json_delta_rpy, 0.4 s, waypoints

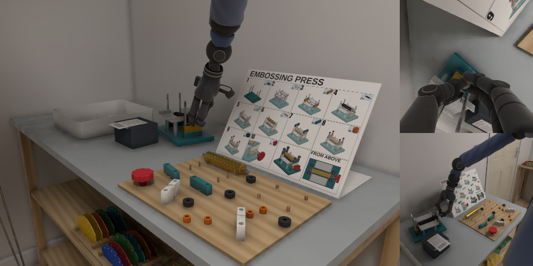R 787 -89 91, 5 42 -91, -87 -43 -25, 0, tips 0 -10 175, 15 1 174, -15 11 178. Base. Camera 107 -975 389, 58 76 -29, 79 -61 0

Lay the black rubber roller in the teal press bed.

{"arm": {"position": {"x": 1.0, "y": 3.1, "z": 3.3}, "rotation": {"roll": -0.1, "pitch": -0.1, "yaw": 0.0}, "thumb": {"thumb_x": 0.0, "thumb_y": 14.2, "thumb_z": -6.9}, "index": {"index_x": 0.0, "index_y": -4.5, "index_z": -2.0}, "middle": {"middle_x": 0.0, "middle_y": -19.5, "middle_z": -8.5}}}
